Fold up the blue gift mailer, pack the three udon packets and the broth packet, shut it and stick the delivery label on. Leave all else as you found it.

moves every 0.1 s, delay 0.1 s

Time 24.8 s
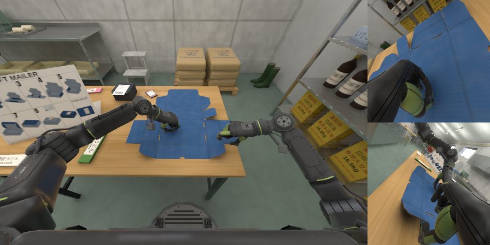C548 R544617325457590504410457508030t516516607i516578608m506544574r490540566l478539560e611602257 L484628351500600500405500469000t517460607i519448608m506457574r490460566l478461560e403580297 E500549

R475502499 L499511499t504479484i505520484m500500497
R472484500500500499500 L500507499t504478483i505520483m500500497r500500497l501500497
R472478500500500497500 Lm500500497r500500497l501500498
R471480500500500497500 Lm500500497r500500497l501500498
R468485500 Lt504478483m500500497r500500497l500500498
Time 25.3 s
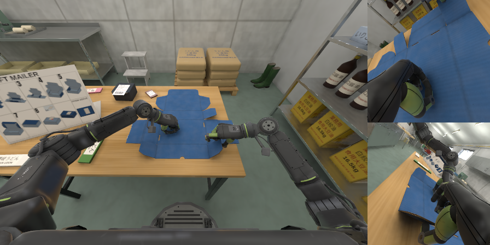C548 R531617325455589504411455508030t516516607i516578608m506544574r490540566l478539560e605606260 L483632351501600500405501469000t518459606i520450607m506456570r490460562l479461556e404582296 E500549

R466492500 Lm500500497r500500497l500500498
R466500500 Lm500500497l500500498
R469508499t500502500i500498500 Lm500500497r500499498l500499498
R472515499500500501500t500505499i501496499m500500498r500500498l501501498 Lm500500497
R478521499500500502500m500500497 Lm500499498r500499498l500499499
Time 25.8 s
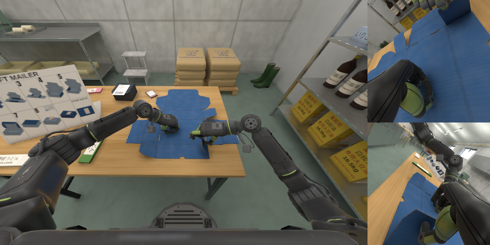C548 R514615326456590504411456508030t516516607i516578608m506544574r490540566l478539560e597609268 L483632351501600500405501469000t518459606i520450607m507456565r490460558l479460553e404582296 E500549

R485524499501500503500t501506499i501495499m500500497r500500497l501500497 Lr499499499l500499499
R491521499t501499500i500500501m500500502r500500502l500500501 Lm500499499r499499499l500499499
R495514499r500500502 Lr499499499l500499499
R498506499l500500502 Lr500498499
R499505499t500498501
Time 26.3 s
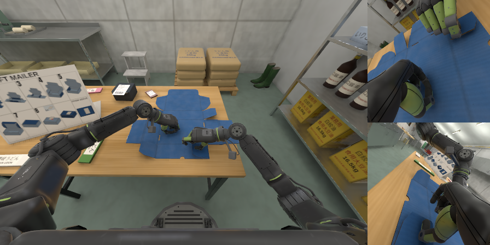C548 R506625326453588505412453508024t516520606i517574608m506544574r490540565l479539559e592613266 L483632351501600500405501469000t518459606i520450607m507455563r490459557l478459551e404582296 E500549

R504493499500500499500t499495501i499503500
R512472499499500497500t499494501
R523454504499500493500
R535451508499500488500t500499500
R538463521499502490500t500501500
